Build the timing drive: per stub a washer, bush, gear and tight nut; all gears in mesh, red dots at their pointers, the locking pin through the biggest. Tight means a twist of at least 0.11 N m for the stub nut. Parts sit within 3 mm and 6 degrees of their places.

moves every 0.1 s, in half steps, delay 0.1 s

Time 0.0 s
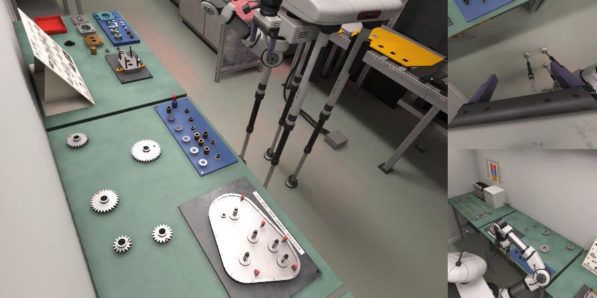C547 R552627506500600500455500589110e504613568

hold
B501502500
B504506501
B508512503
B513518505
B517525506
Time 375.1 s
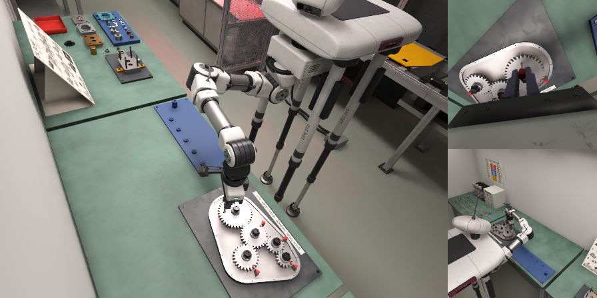C547 R527687367501600499484501599015e499634453

R500512500
R500512500
R500512500
R500512500
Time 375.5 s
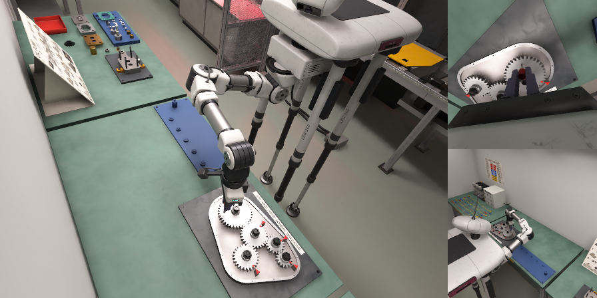C547 R527690367500600499484501599015e498636453

R500512500
R500512500
R500510500
R500510500
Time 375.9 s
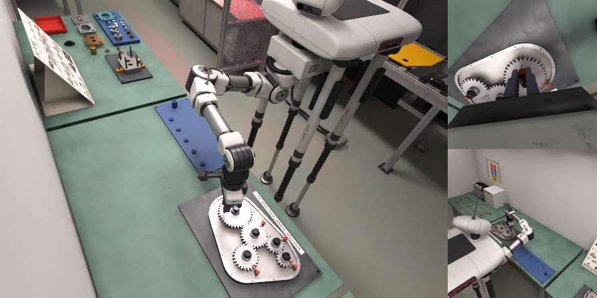C547 R527692367500600499484501599015e498637453

R500512500
R500512500
R500512500
R500512500
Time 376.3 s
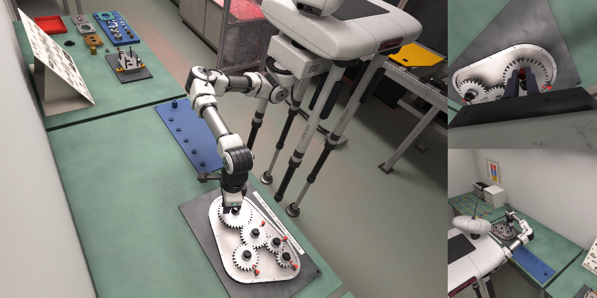C547 R527694367500600499484501599015e498638453

R500512500
R500510500
R500508500
hold
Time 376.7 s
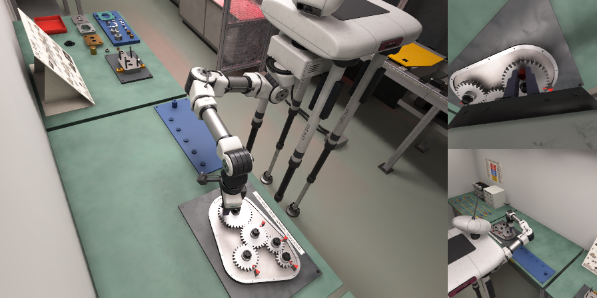C547 R527696367501600499484501599015e498639452

hold
R500502500500500500510
R500502500500500500508
hold
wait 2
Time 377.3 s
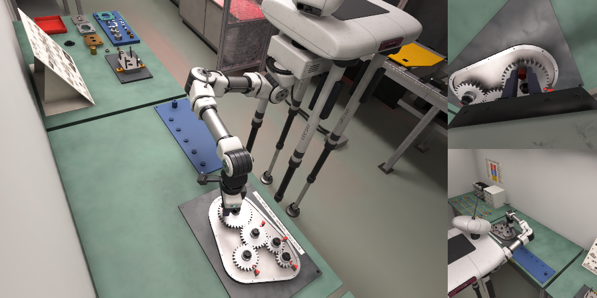C547 R527696367500600499484501599023e498639452

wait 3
R500494500
R500486500
R500468500
R500448500
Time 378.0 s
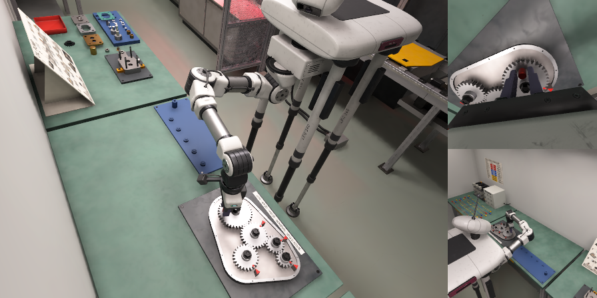C547 R527695367500600499484501599023e498638453

R500428500
R502418500
R502414500
R500414500
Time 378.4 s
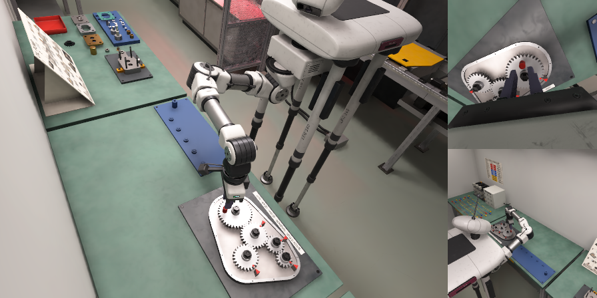C547 R527680367500600499484501599023e500631453

R500422498
R500436500
R500456500
R500476500
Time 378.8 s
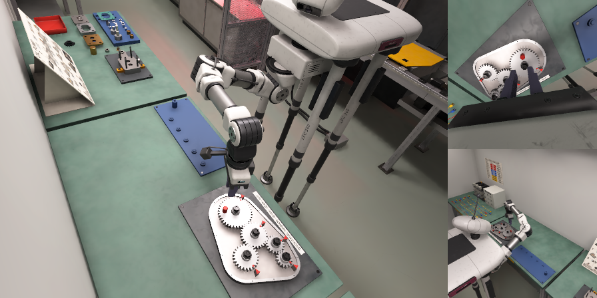C547 R528667367500600499484501599023e503626452

R500492500
hold
hold
hold
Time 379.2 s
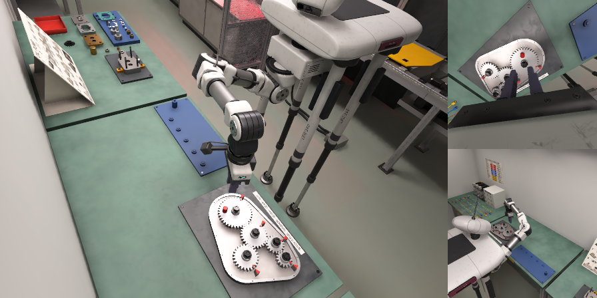C547 R527664367500600499484501599023e504624452

hold
hold
hold
hold
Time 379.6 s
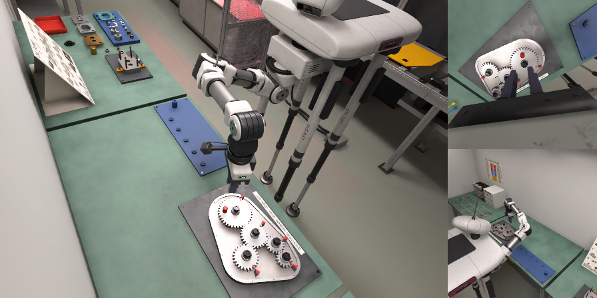C547 R527664367500600499484501599023e503624452

hold
hold
hold
hold
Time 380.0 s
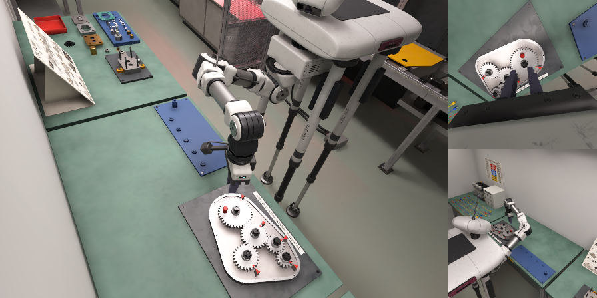C547 R527664367500600499484501599023e503624452

done
